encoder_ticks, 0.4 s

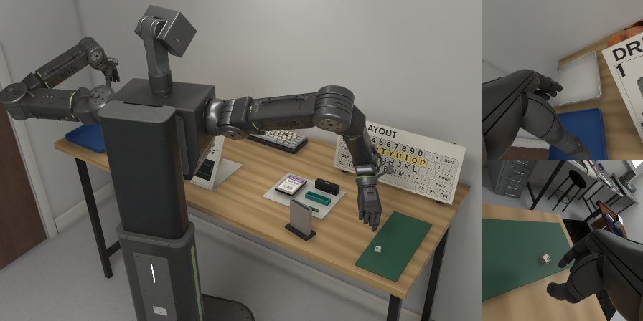R joints 35 119 -90 110 81 -69 158, 76 -613 68, 0 0 -100, -94 -34 0, 15, tips 12 20 104, 12 59 106, 5 36 63, -8 33 55, -18 33 50. L joints 122 99 -102 133 74 -81 44, 396 382 276, 0 0 -100, -98 -18 0, 81, tips 13 10 103, 18 -89 104, 3 -90 105, -11 -90 102, -24 -88 86. Torso joints 714. Base. Camera -1190 -652 1096, 79 27 -54, 30 -95 -5
2449,3404,1026,3296,2972,1260,3848,15,12,20,104,12,59,106,5,36,63,-8,33,55,-18,33,50,3442,3169,884,3559,2891,1124,2552,81,13,10,103,18,-89,104,3,-90,105,-11,-90,102,-24,-88,86,714,0,0,2048

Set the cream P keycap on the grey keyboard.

2422,3336,959,3111,3160,1300,3859,16,13,20,104,12,59,106,5,36,63,-8,33,55,-17,33,49,3441,3169,883,3559,2890,1125,2553,81,13,10,103,18,-89,104,3,-90,105,-11,-90,102,-24,-88,86,714,0,0,2048
